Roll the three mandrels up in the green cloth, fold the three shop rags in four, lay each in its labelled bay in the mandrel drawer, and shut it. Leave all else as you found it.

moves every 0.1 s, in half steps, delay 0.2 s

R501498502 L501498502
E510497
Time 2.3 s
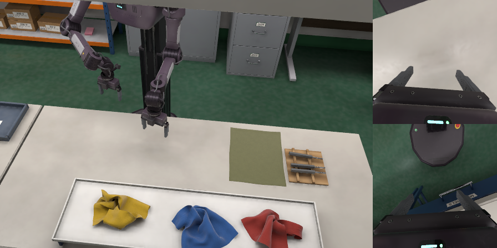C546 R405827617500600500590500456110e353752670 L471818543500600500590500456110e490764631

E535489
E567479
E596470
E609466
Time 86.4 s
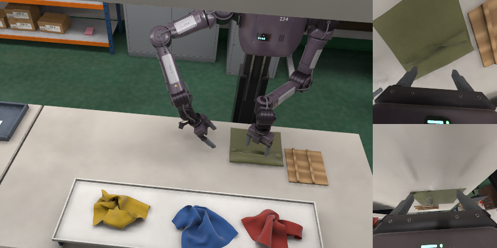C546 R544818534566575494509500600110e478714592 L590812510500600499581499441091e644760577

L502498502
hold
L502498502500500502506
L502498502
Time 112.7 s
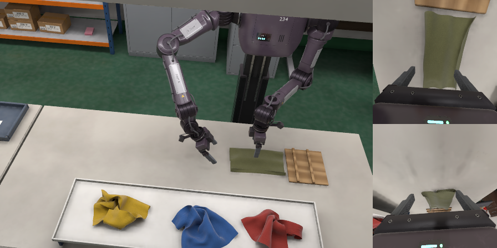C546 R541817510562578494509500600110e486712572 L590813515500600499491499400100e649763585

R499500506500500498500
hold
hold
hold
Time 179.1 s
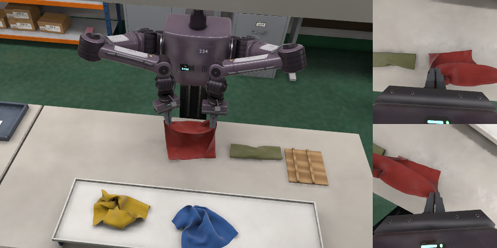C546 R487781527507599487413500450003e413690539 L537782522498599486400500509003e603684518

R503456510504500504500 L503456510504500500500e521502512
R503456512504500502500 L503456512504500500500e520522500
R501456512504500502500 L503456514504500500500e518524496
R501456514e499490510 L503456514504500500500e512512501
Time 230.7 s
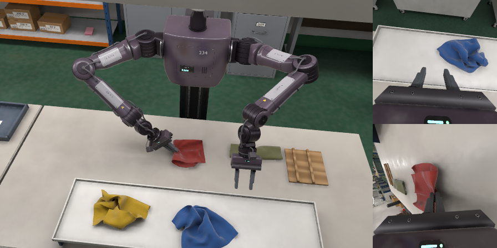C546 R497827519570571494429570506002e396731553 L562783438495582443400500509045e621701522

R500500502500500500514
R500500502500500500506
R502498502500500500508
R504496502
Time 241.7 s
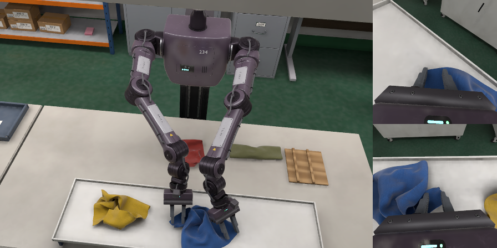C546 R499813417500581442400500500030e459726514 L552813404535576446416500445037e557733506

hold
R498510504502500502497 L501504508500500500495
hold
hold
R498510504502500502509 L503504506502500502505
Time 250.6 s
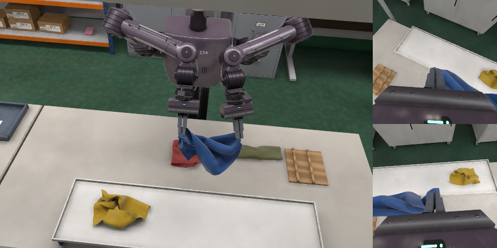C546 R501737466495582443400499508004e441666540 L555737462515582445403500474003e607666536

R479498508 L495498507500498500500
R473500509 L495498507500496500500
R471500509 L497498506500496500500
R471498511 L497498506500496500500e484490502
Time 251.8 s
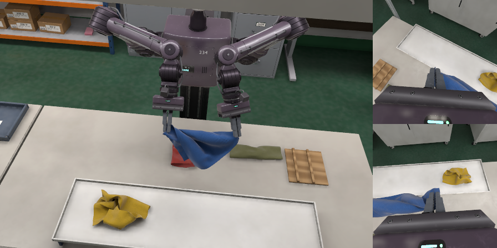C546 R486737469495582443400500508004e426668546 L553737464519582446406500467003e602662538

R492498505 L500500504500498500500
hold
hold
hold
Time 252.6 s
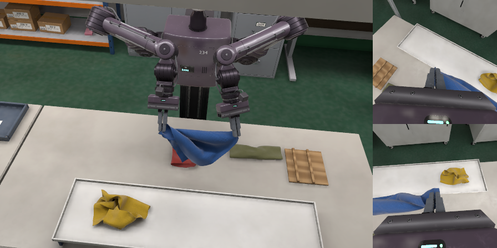C546 R483737470495582443400500508004e424669547 L552737465519582446406500466003e601662537

hold
hold
R500498502
hold
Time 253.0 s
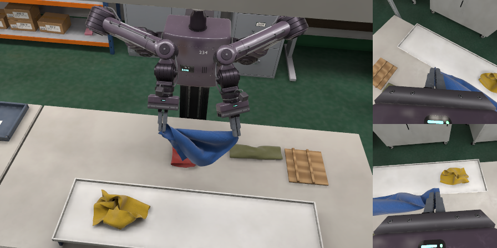C546 R483737470495582443400500508004e424669547 L553737465519582446406500466003e601662537

hold
hold
hold
hold
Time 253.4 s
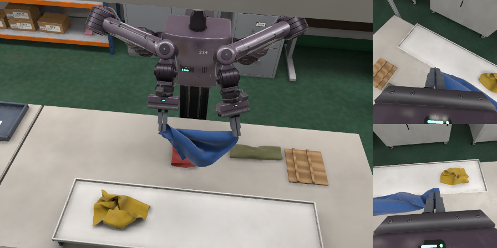C546 R483737470495582443400500508004e424669547 L553737465519582446406500466003e601662537

hold
B500499500
B500493500
B500483500
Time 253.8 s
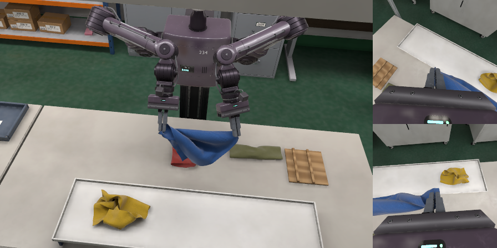C546 R483737470495582443400500508004e424669547 L553737465519582446406500466003e601662537

B500472500
B500463500
B501455500
B501448500
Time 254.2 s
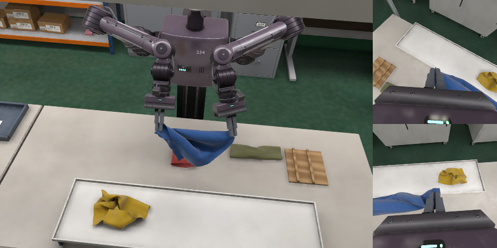C546 R475737471494582443400499508004e413669549 L545737466519582446406499466003e590662538

B500443500
B500441500
B501441500
B501442500
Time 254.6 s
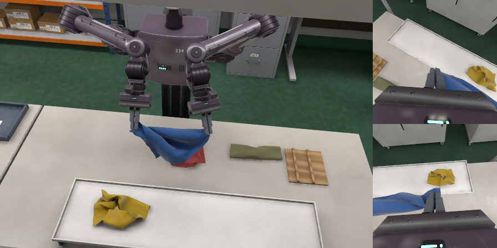C546 R451737473495582443400500508004e389669551 L520737468519582446406500466003e566662541

B500444500
B500448500
B500455499
B500464499
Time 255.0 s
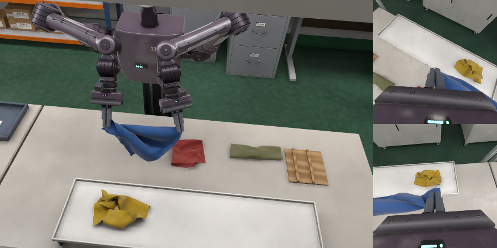C546 R425737475495582443400500508004e364669553 L494737470520582446406500466003e541662543

B501474500
B501483501
L510500501
hold
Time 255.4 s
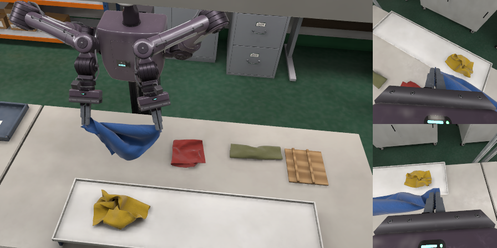C546 R410737477495582442400500508004e352668554 L479737472520582446406500466003e529662544

R504498504
hold
hold
hold
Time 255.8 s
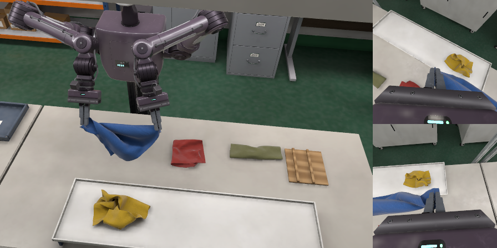C546 R411737476495582443400499508004e352669554 L480737471519582446406500466003e528662544

hold
hold
hold
R498512502 L500512504
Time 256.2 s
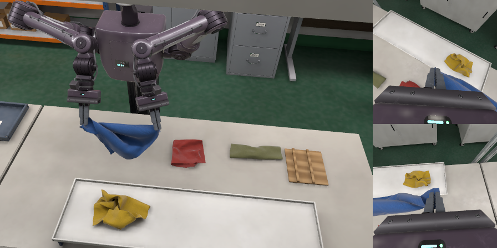C546 R410737476495582443400500508004e351669554 L479737471519582446406500466003e528662544

R492528505 L496528502
R486544505502500500500 L490546501500498500500
R483556508 L486558503
R483562510 L488562505502498500500
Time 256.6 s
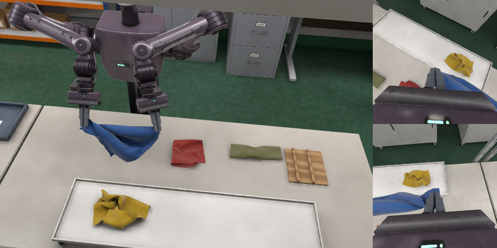C546 R409741477495582443400499508004e350671553 L479741471519582446406500465003e527664541

R485562510 L491560507
R487560507502500500500e493522487 L491560507502498502500e477516470
R484560506e493522487 L491562507
R482560506502500500500e490526485 L489562507500498500500
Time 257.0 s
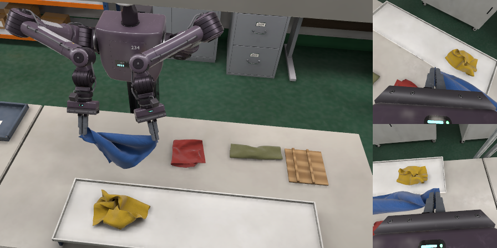C546 R405757478495583444400500508004e347676550 L476757472520583448407500464003e523667535

R482560506e488528485 L489562507500498500500
R481560508e489530487 L491562507502498502500
R483560510502500500500e489530487 L493560509502498502500
R487552515504500500500e493526489 L495552515
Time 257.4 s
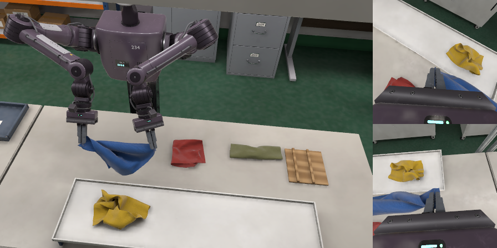C546 R401771479495583445400500508004e344682547 L474771473521584449407500462003e518672528

R492544521504500500500e493520493 L496544520502498502500
R495536527508500499500 L496536524504496502500
R499528528510500499500 L499528526504498502500
R499526532510500499500 L501524528504498502500
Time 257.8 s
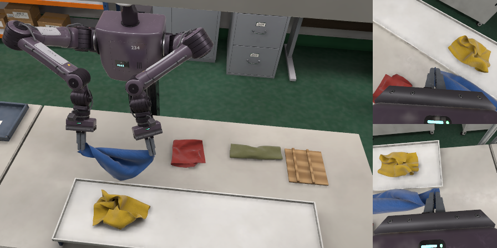C546 R399781483495586448400500508004e343686546 L472782477521585451408500460003e514677524

R499526534512502499500 L501524530504498502500
R499524534512502499500 L501522532504498502500
R499524534512500499500 L503522532504498502500
R499524534510500499500 L503522532504498504500
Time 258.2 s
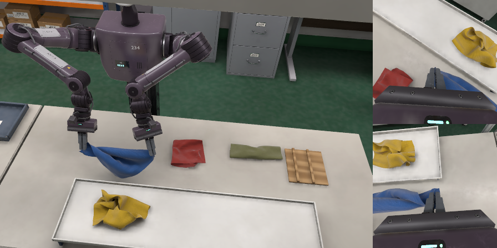C546 R398788489496590456400500509004e342689545 L472787483521587455409500459003e514680522

R501526532510500499500 L503524534504498504500
R501528532510500499500e491530491 L501526534504498502500
R501528534508500499500e489532491 L501530534504498502500
R501528532506500499500e497522492 L499530534504498502500
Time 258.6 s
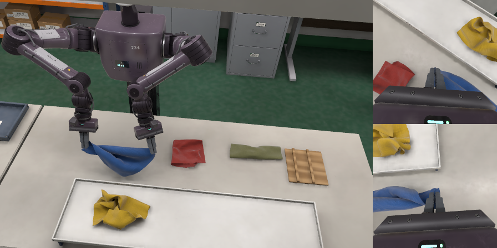C546 R398793495497593462400500509004e340693544 L473792489519588457409499458003e514682520

R503528532504500500500 L501530534504498502500
R503528534504500500500 L503528534504498502500
R503528532506500501500 L503528534504500502500
R503528532506500501500 L503530532504500502500
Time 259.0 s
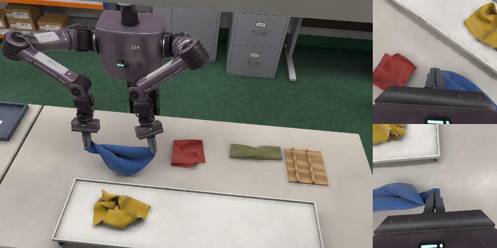C546 R399800503497594467400500509004e339697543 L473800497519590461410500456003e512686518

R503530532506500499500e495528494 L503532532504498502500
R503530532e488540497 L503532534504498502500
R503530532504500500500 L503530534504498502500e509540485
R503530532506500499500 L503530534504498504500e511542487
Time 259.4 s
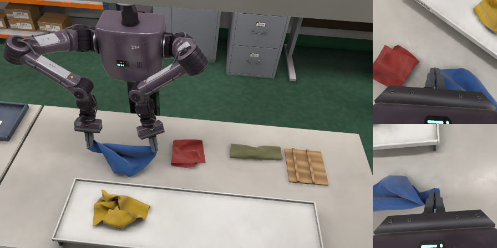C546 R399807510497596471400500509004e339703542 L473807504518591464410500456003e510691515

R503532534506500499500 L503530534e499532490
R501530534506500499500 L503528532502498502500
R501528534504500500500e494532499 L501530532504498502500
R501530532504500500500e490542501 L501530532504498502500
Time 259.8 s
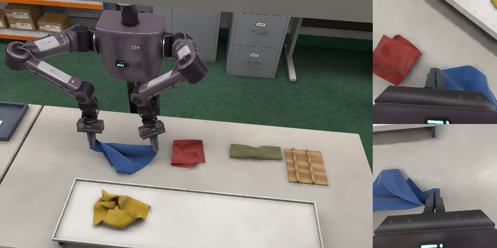C546 R399814516497597475400500509004e339707540 L474813510517593466411500455003e510698513

R501530530506500499500e492536503 L501530530504498502500
R501522526e498520500 L502524524
R502514518502500500500 L504516520502500502500e510526497
R503508512 Le514520499
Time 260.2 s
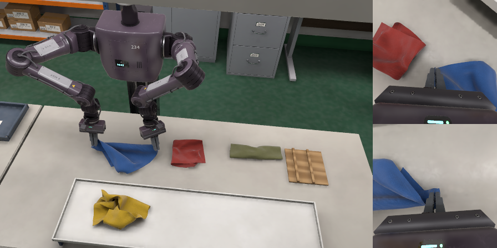C546 R399820522498598478400500509004e337714540 L474820516517594469412500453003e508704511

R503502506 L502502504
L500500502
hold
hold
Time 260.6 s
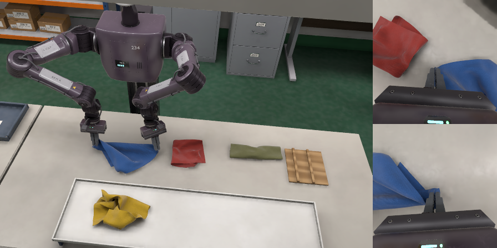C546 R400822524498598479400500509004e338715540 L474821518516594470412500453003e510706511

hold
R502498500
L502500500
hold
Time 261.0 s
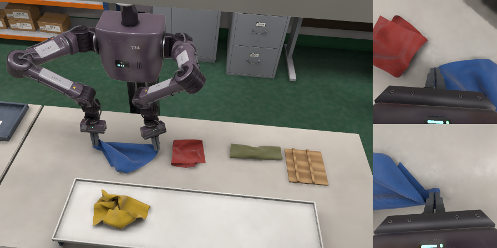C546 R400822524498598479400500509004e338715540 L474821518516594470412500453003e510706511

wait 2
R502500502500500500514
R502500502500500500508
hold
R500498502
hold
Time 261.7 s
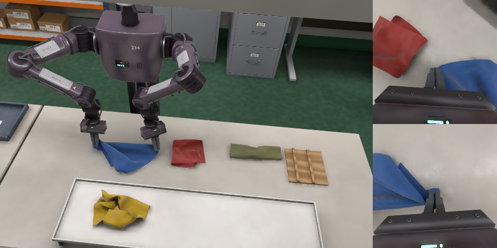C546 R400822524498598479400500509012e338715540 L474822517516594470412500453003e510706511

hold
hold
hold
R502498502500500500504
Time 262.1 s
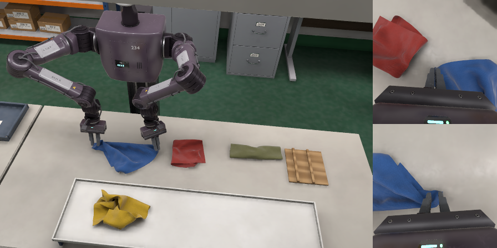C546 R400822524498598479400500509018e338715540 L474822517516594470412500453003e510706511

hold
R498498502500500500508
R494498503
R492498503500500500516
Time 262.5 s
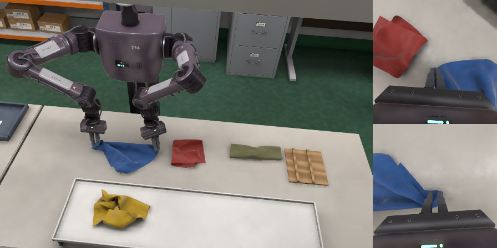C546 R400822524498598479400500509012e337715540 L474822517516594470412500453003e510706511

R492498503
R492498503500500500517
R492500503e489508509
R492500503e485514514
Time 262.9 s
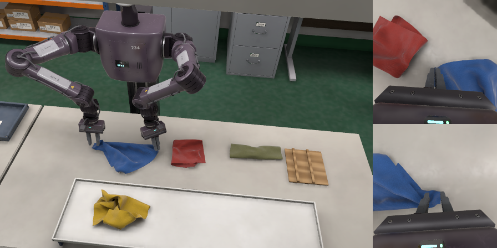C546 R397821524498598479400500509037e335715542 L474821517516594470412500453003e510706511

R492500503e485514514
R492490501500498500500e487502513
R494476501500492500500e487492513
R498460496500486502500
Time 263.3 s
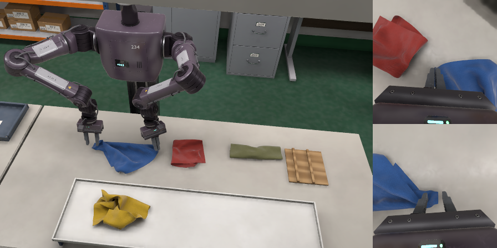C546 R396821524499598480400500508037e332717545 L474822518516594470412500453003e510706511

R503446490500482500500
R512450483500478500500
R522470478500474500500
R531486471500472500500
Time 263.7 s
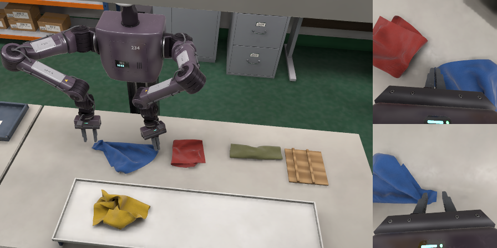C546 R397810521502598479400500492037e330712549 L474821518516594470412500453003e510706511

R539494464500470500500
R544496461500470500500
R546496461498472500500
R546496461498472500500
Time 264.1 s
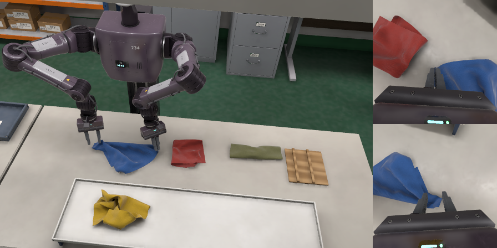C546 R404809514506598481404500473037e335710543 L474822517516594470412500453003e510706511

R545498463500472500500e541492466
R539500468500476500500
R532500475500480500500
R521500484500488500500
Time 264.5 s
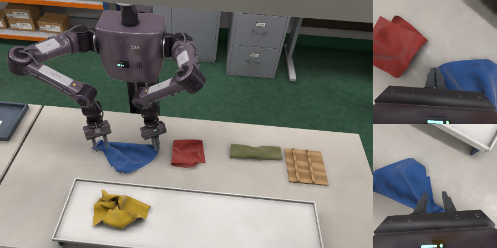C546 R414809505509598482412500452037e343709536 L474822517516594470412500453003e510706511

R509498493
hold
hold
hold
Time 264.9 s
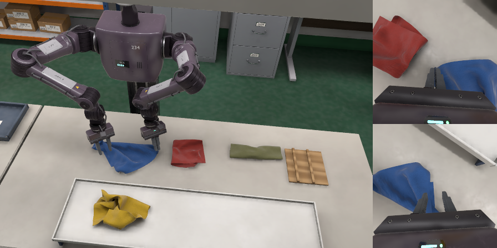C546 R416809503510598482414500449037e346709534 L474822518516594470412500453003e510706511

hold
L502488500
L504474496
L507460493
L509450489
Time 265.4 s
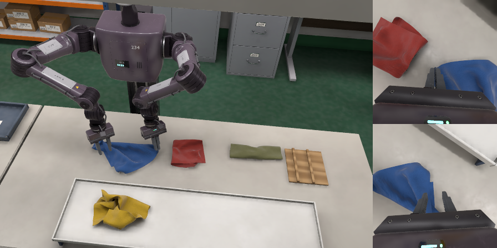C546 R416809503510598482414500449037e346709534 L475818517516594470412500453003e511704511

L509446489
L507446487
L507446487
L509448489
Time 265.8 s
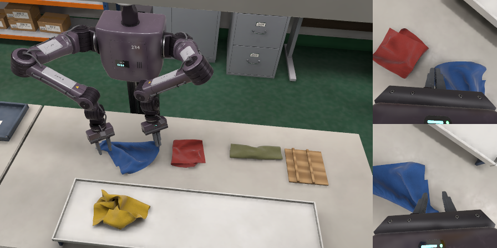C546 R416809503510598482414500449037e345709534 L476808514516594470412500453003e518696515

L507458491
L503468494e514476515
L502482498
hold
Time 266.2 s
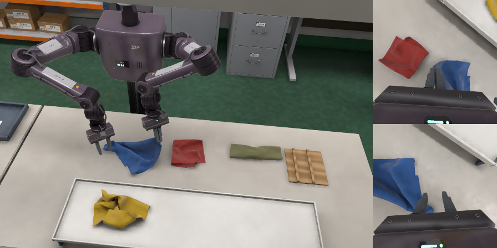C546 R416809503510598482414500449037e345709534 L478798512516594470412500453003e523689519

hold
hold
hold
hold
R516502498 L500500500500500504500
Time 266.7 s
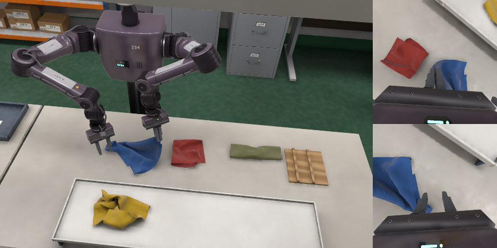C546 R416809503510598482414500449037e346709534 L478798511516594470412500453003e524689520

R531508493500502500503 L498500500499502510500
R551516485500506500500 L500500500500504516500
R562518480500508500500 L500500500500504522500e581528528
R566520479500508500500 L500500502500504524500e594548535
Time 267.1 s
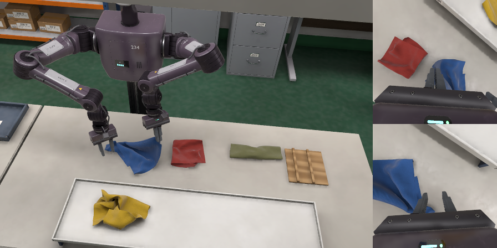C546 R422811501510598482413500451037e352711530 L477798511509595470411494455003e530690522

R566520477498508500496 L500500502500504524500e593556543
R564520478498508500500 L498500502500506522500e587558550
R562522478500508498500 L498500502500506522500e582560558
R560522480500508498500 L498500504502504522500e575558565
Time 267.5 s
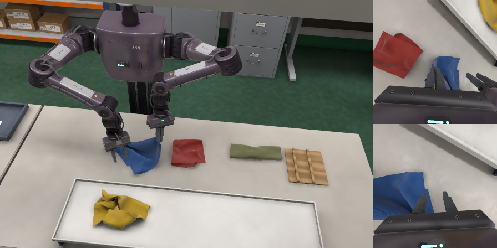C546 R439817495508598482410500457035e367715523 L477798511489595470412476458003e550701531

R559520482498508500500 L498498504502504522500e563552566
R549516485498506500500 L498498502500504518500
R533512489500504500500 L498498500499502512500
R514506495500502498503 L496498500501502506500
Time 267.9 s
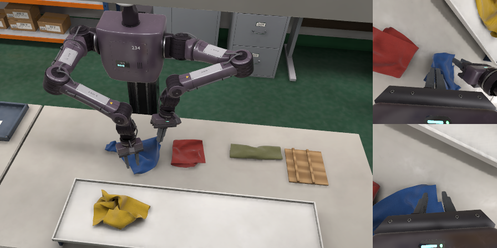C546 R451821491507598481408499462035e381720521 L478798511474592472415464460003e564711545

L496498502500500502500
hold
hold
R500498502500500500496
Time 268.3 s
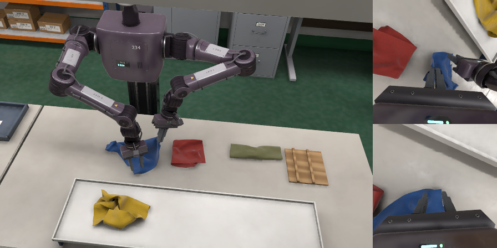C546 R452822490508598481407500462038e382721520 L477798511473592472416463460003e565712547

hold
hold
R498498502500500500506
hold
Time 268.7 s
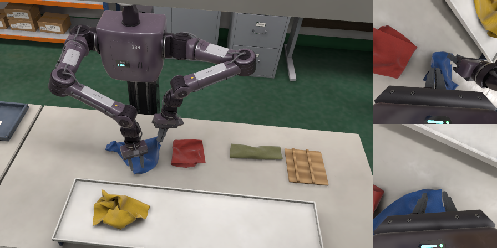C546 R453822490508598481407500462034e383721520 L478798511472592472416463460003e566712547

hold
hold
R496498502
L496498502
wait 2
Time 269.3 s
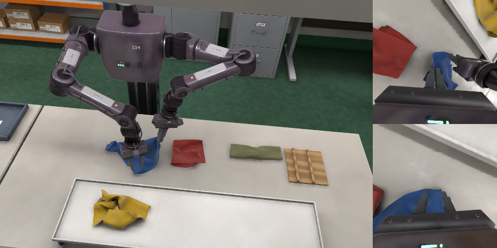C546 R452822490508598481407500462034e382721520 L477798511472592472416463460003e565712547

hold
R498504502
R498512504
R498518504
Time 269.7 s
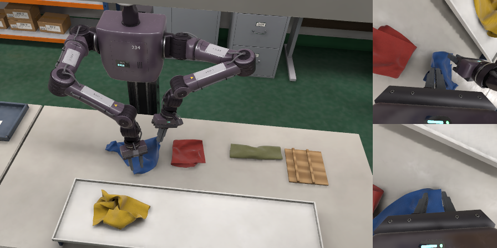C546 R452823490508598481407500462034e382721520 L477798511472592472416463460003e565712547

R500522502
R500526502
R501526506
R500518504
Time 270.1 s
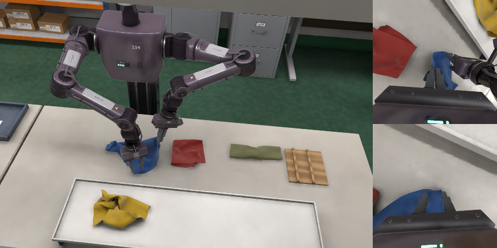C546 R452827490508598481407500462034e384724520 L477798511472592472416463460003e565712547

R500512502
R498506502
hold
hold
